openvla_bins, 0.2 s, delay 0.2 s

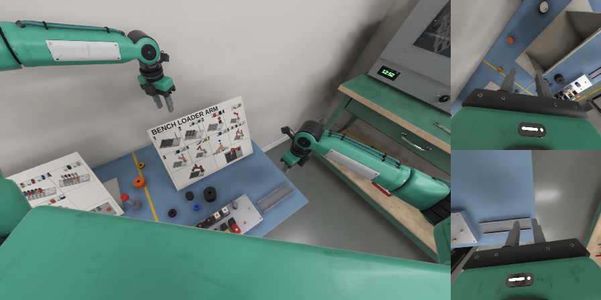R 266 73 694, 0 59 81, 82 -47 34, 26. L -231 -167 634, 1 59 80, 91 34 -26, 43. Base. Camera 714, 0 -59 -81

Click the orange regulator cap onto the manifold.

128 128 128 128 128 128 60 114 138 162 128 98 89 100 128 128 128
